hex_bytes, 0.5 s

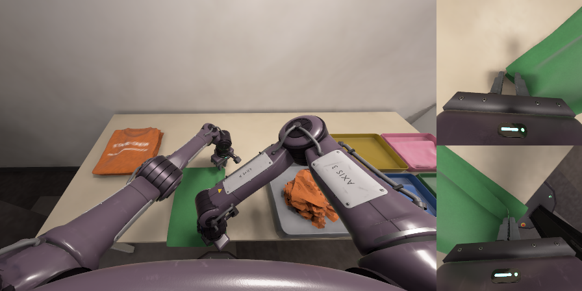R -14 700 114, 1 100 0, 67 0 -74, 2. L 20 705 441, 0 100 -1, -75 -1 -67, 24. Base. Head 0 50. Camera 725, 0 77 64, 100 0 0

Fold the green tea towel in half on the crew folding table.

801800800800800800FFF7E97A4665800800800C86800800800800800
